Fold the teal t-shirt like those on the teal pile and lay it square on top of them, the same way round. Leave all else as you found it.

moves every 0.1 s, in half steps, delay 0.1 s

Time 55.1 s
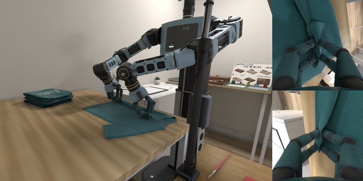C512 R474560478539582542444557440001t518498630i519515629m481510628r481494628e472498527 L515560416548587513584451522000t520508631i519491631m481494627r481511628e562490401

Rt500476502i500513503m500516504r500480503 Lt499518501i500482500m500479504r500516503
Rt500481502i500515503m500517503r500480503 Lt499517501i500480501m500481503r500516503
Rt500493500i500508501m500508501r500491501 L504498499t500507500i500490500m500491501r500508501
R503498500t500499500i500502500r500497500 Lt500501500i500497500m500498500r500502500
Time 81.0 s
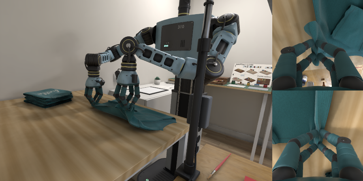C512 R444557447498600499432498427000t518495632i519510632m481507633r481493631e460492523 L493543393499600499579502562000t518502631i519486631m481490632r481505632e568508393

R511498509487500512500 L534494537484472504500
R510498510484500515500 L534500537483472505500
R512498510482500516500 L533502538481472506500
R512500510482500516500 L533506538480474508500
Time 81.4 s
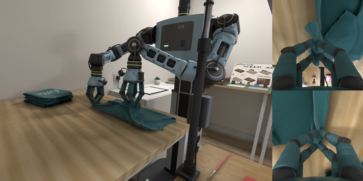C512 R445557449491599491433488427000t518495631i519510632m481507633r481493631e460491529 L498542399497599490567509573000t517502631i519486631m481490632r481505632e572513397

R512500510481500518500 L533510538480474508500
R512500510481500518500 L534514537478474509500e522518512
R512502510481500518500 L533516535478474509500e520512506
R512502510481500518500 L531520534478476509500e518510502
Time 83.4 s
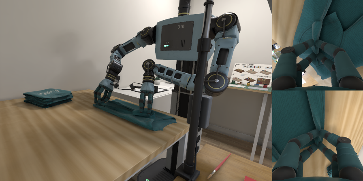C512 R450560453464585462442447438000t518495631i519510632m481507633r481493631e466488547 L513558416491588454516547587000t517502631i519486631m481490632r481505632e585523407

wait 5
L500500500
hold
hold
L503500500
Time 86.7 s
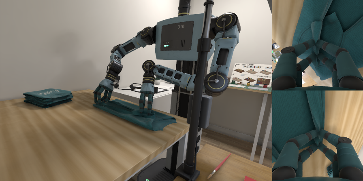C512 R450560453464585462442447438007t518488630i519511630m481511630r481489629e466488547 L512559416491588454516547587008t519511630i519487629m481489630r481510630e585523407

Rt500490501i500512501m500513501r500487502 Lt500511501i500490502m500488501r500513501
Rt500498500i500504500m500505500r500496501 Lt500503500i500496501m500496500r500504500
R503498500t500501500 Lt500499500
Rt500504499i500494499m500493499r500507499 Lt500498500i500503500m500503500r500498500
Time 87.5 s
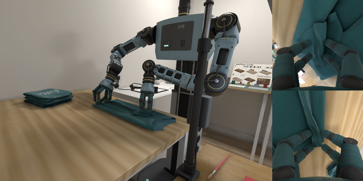C512 R450560453464585462442447438017t518481629i519515628m481514628r481485628e466488547 L512559416491588454516547587022t519521630i519482630m481482630r481519630e585523407

Rt500500501i500501502m500501502r500499501 Li500500501m500500501r500499501
Rt500499501i500503502m500503502r500497502 Lm500499501r500501501
Li500499501
R503496500 L501498499t500500501m500499501
Rt500500501 Lt500501501i500499501r500501501
Ri500501501m500501501r500499501
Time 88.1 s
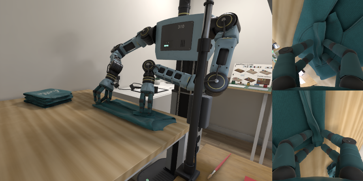C512 R450559454464585462442447438018t518482630i519516630m481516630r481484630e466488547 L512558416491588454516547587020t519519631i519483630m481483630r481518630e585523407

L503498500
Lt500499500
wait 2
R501500499507500493500 L501500499511500498500i500501500
R499500499513500488500 L503502497523500495500
R497500494519500482500 L502502496530500494500
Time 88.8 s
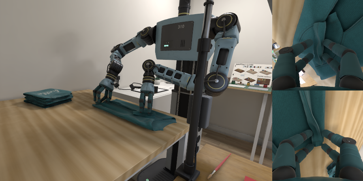C512 R450559454465586463442449437019t518482631i519517631m481517631r481483631e465488546 L512558416492589456516545588020t519519631i519483631m481483631r481519631e585523407

R497500494522500480500 L502502496533500494500
R499498493523500478500 L502502496533500494500
R500498494523500478500 L502500496533500494500
R502496496522500480500 L502500496531500495500
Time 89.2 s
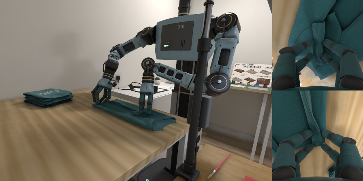C512 R449560453475593473437463432019t518482631i519517631m481516631r481483631e463489541 L512559415495596472517528594019t519519631i519483631m481483631r481519631e586523407

R500498497522500480500 L502500496530500494500e500498492
R500498497520500481500 L502500496528500495500
R500498497520500481500 L502500496528500495500
R500498497520500481500 L502500496527500497500
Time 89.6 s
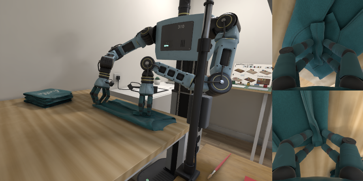C512 R449560453484597483434477429019t518482631i519517631m481517631r481483631e462490537 L512559415498599486518514597019t519519631i519483631m481483631r481519631e586523406

R500498497519500482500 L503500497526500495500
R500498497519500482500 L503500497524500497500
R500498497519500482500 L503498497524500497500
R501496499519500482500e492500459 L501498499524500497500
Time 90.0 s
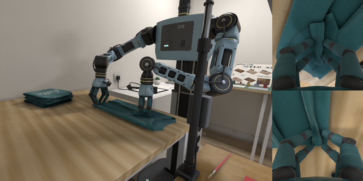C512 R449560453494600493432491427019t518482631i519517631m481517631r481483631e461492531 L512559415500600501518499598019t519519631i519483631m481483631r481519631e586523406

R506496500519500482500t500496500i500506500m500506500r500494500 L503498500523500495500
R507496504519500482500t500493500i500509500m500509500r500492500 L503498506523500495500
R510496507519500482500 L505498512521500497500
R512496510518500484500 L506498519520500498500
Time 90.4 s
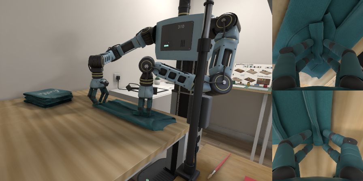C512 R449559453505600505432507427029t518477631i519522631m481522631r481478631e460492524 L512559415503599515518485597019t519519631i519483631m481483631r481519631e585523406

R514496512517500486500r500498500 L506498521517500498500e499500496
R515498513513500491500 L506498524514500498500t500505500i500493500m500494500r500505500e499498490
R515498513510500493500 L506498521t500507500i500491500m500492500r500507500e499496487
R515498513506500495500 L506498521e500496489
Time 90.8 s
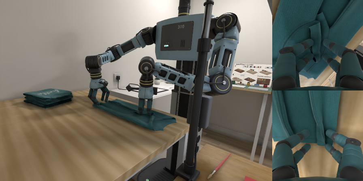C512 R451559455512598513433518428034t518475631i519525631m481525631r481475631e460492522 L513559419504597523518476596021t519520631i519482631m481482631r481519631e586523406

R514500512504500496500 L508498523e502496490
R512500513504500496500 L506500524e502496490
R512500513 L506500524e502496490
R512500513503500497500 L506500524e500496489
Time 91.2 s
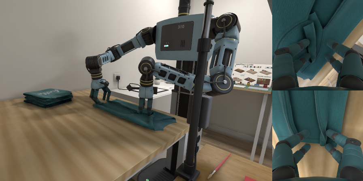C512 R453559457515598516434522429034t518475631i519525631m481525631r481475631e460493522 L514559423505597525517475595035t519526631i519475631m481475631r481525631e586522404

R515500513503500497500 L506498524e500496489
R515500513 L508498526e499496490
R515500513 L509498524e500496492
R514500512501500499500 L508500526e500498497
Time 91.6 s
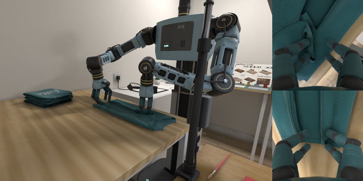C512 R455559459516597517434524429034t518475631i519525631m481525631r481475631e460493523 L514559426505597525517475595035t519526631i519474631m481475631r481525631e586522403

R514500512 L508500526
R514500512501500499500 L506500527
R515500513 L506500527
R514498515501500499500 L507500529
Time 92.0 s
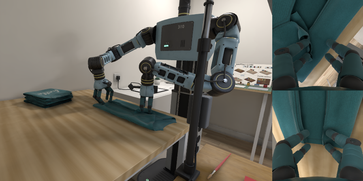C512 R457560461517597518434525429034t518475631i519526631m481525631r481475631e460492526 L515559430505597525517475595035t519526631i519474631m481475631r481525631e586522403

R514498515 L509498527
R515498513 L509498527
R514500512 L508498526
R511500509 L505500520
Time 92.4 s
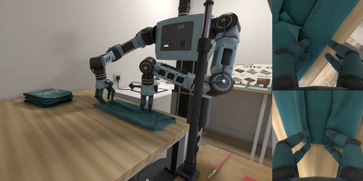C512 R459560463517597518434525429034t518475631i519526631m481525631r481475631e461492528 L516559435505597525517475595035t519526631i519474631m481475631r481525631e587523405

hold
hold
hold
hold
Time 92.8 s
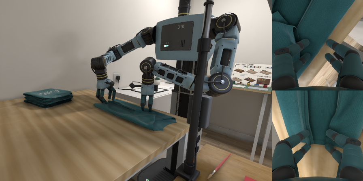C512 R459560464518597519434526429034t518475631i519526631m481525631r481475631e461492528 L516559437505597525517474595035t519526631i519474631m481475631r481525631e586523406

R504500502 L504492504e497496494
R504502502 L507488507497500500500e495494488
R506504503 L508482512496500501500e493492484
R506504503 L509482513494500503500e492492483
R507502504 L509482513494500503500e492490483
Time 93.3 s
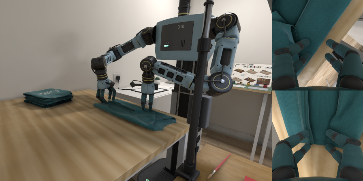C512 R460560464518597519434526429034t518475631i519526631m481525631r481475631e461492528 L517557438504597524517476595035t519526631i519474631m481475631r481525631e586522404

R510500507 L511482512493500501500e492490483
R511500509 L511484512e491490484
R512500510 L511484512494502500500e491490484
R512500510 L512488513496502501500e493490484
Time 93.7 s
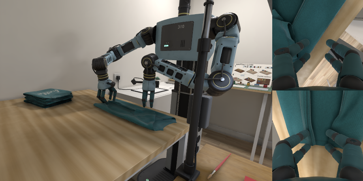C512 R461561465518597519434526429034t518475631i519526631m481525631r481475631e461492529 L518555440503598520518479596035t519526631i519474631m481475631r481525631e585521402

R511498512 L514492512494502503500e493490484
R511498509 L514496512496502501500e496490484
R510496507 L515498510496504501500e495490483
R507492504497500503500 L515498510496504501500e495490483
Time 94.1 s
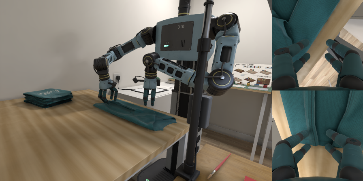C512 R462561467517597518434525429034t518475631i519526631m481525631r481475631e461492531 L520554442503598517519483597035t519526631i519474631m481475631r481525631e584519399

R506486503494500505500 L517498509496506501500e496490481
R506478503491500508500 L517498509497506500500e496488481
R506470503490500510500 L519500509497506500500e498488483
R504470502490500510500 L519500509497506500500
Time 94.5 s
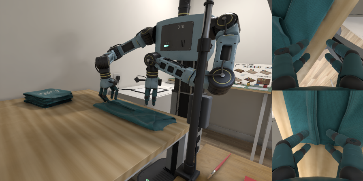C512 R463558468514598515433520428034t518475631i519526631m481525631r481475631e461490534 L522553443503599515522485596035t519526631i519474631m481475631r481525631e584517396

R504474502490500510500 L518500508497506503500
R503482500 L514500506499504501500
hold
hold
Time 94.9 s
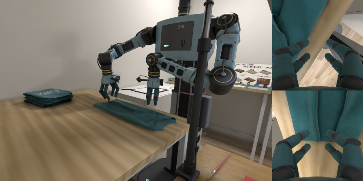C512 R463555468510599510433514427034t518475631i519526631m481525631r481475631e461488537 L524554444503599513525486596035t519526631i519474631m481475631r481525631e584517395

hold
hold
R503498500499486501500t500493500i500506500m500506500r500493500 L507498502499502501500
R503498500497472503500 L514498503496504501500
R503496500496460501500 L518498505496506501500
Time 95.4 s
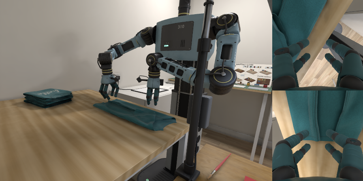C512 R463555468509599510435514425040t518471631i519528631m481528631r481472631e461487537 L524554444503599513525487596035t519526631i519474631m481475631r481525631e584517395

R503496500496456501500m500503500 L522500506496506501500
R503496500497456500500 L522500506496506501500
R503496500497456500500 L524500505496506501500
R503496500496456498500 L524500505496506501500
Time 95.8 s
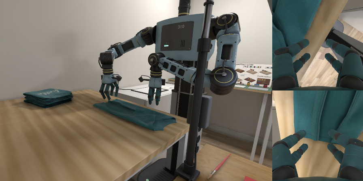C512 R463554468507599510451512414047t518468631i519531631m481531631r481468631e461487537 L527554445502599511528489595035t519526631i519474631m481475631r481525631e585517395

R504496499494456500500 L525500504497506500500
R503498497494456500500 L527500505497506500500
R503498497496456501500 L527502502497506500500
R501498499496456501500 L528502504496506501500
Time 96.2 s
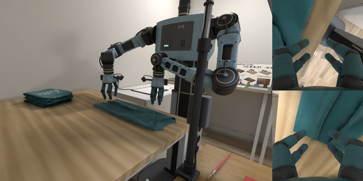C512 R463554467505600509476509403047t518468631i519531631m481532631r481468631e461486538 L531554446502600509531491595035t519526631i519474631m481475631r481525631e587517394

R501496499496456501500 L528502504496506501500
R501496499496456498500 L528502504496506501500
R503496497496456498500 L530500502496506501500
R503498497496456498500 L531502501497506500500
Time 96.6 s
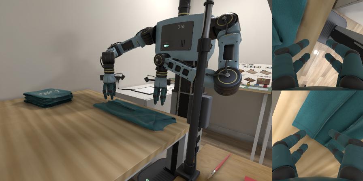C512 R463554467503600507497507400047t518468631i519531631m481532631r481468631e461486538 L534554446502600507534493594035t519526631i519474631m481475631r481525631e589518394

R503498497496456501500 L532502503499506501500
R503498497496456501500 L533502500499506501500
R504498499496456501500 L533502500496506501500
R503498497496456501500 L533502500496506501500
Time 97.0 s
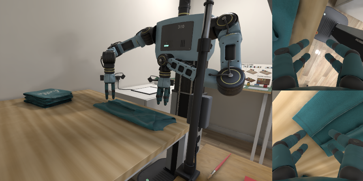C512 R463554467501600505524505403047t518468631i519531631m481532631r481468631e461485539 L539554447501600505538495593035t519526631i519474631m481475631r481525631e593517392

R503498497494456500500 L534502501496506501500
R502498496494456500500 L535504500496506501500
R502498496496456498500 L538504500497506500500
R502498496497456500500 L537504498497506500500
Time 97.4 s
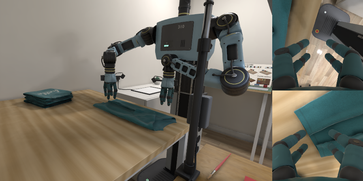C512 R463554466500600503546502411047t518468631i519531631m481532631r481468631e461484540 L544555447500600503541497591035t519526631i519474631m481475631r481525631e596517391

R502498496497456500500 L537504498497506500500
R502498496496456501500 L537504498496506501500
R502498496496458501500 L537504498496506501500
R503498497497470500500 L530502500
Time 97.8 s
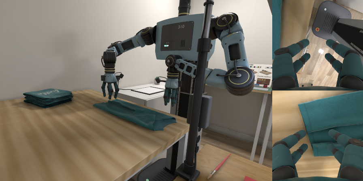C512 R463553465500600501566501425047t518468631i519531631m481532631r481468631e460484540 L550556446500600501544499590035t519526631i519474631m481475631r481525631e600516390

Le505494490
Re496492498 L508500500
hold
hold
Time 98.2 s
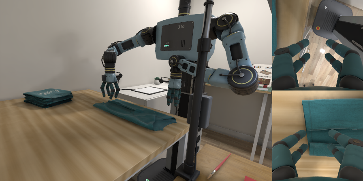C512 R463553465500600500574500432047t518468631i519531631m481532631r481468631e460483540 L553556446500600500545500589035t519526631i519474631m481475631r481525631e601516389

hold
hold
R495504491506500495500
R488508481513500488500
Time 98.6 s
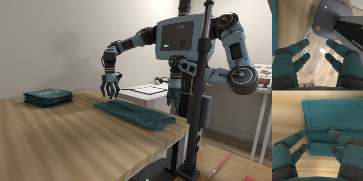C512 R463553465500600500574500432047t518468631i519531631m481532631r481468631e460483540 L553556446500600500545500589035t519526631i519474631m481475631r481525631e601515389

R482510475519500482500
R483512472520500481500
R485512475520500484500
R488510478519500485500
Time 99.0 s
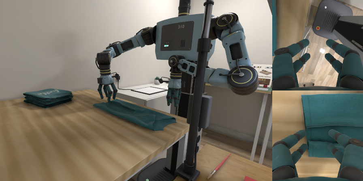C512 R460555462509599510573500432047t518468631i519531631m481532631r481468631e459486533 L552556446500600500545500589035t519526631i519474631m481475631r481525631e601515389

R489510483516500488500
R492510488513500488500
R495512491510500490500
R499512496510500490500
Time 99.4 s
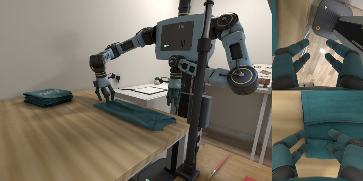C512 R458557459518597519573500432047t518468631i519531631m481532631r481468631e458489523 L553556446500600500545500589035t519526631i519474631m481475631r481525631e601516389

R500514497509500492500
R501514499507500493500
R503512500506500495500
R501510501504500496500
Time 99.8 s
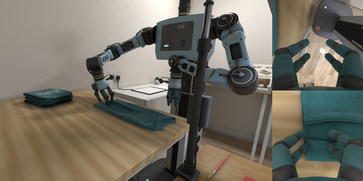C512 R458559458522595523573500432047t518468631i519531631m481532631r481468631e459490520 L553556446500600500545500589035t519526631i519474631m481475631r481525631e601516389

R503508503
hold
R505502506
R508500506
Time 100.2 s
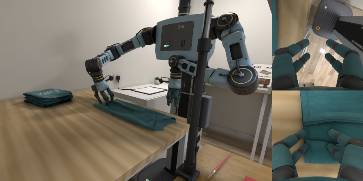C512 R458561459523594524573500432047t518468631i519531631m481532631r481468631e459491519 L553556446500600500545500589035t519526631i519474631m481475631r481525631e601516389

R511500509
R512500510
R515498513499500501500
R514498515
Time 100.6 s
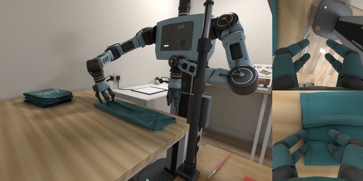C512 R459561460523594524573500432047t518468631i519531631m481532631r481468631e459491520 L553556446500600500545500589035t519526631i519474631m481475631r481525631e601516389

R514498515497500503500
R512500513
R511500509497500503500
R508500509497500503500
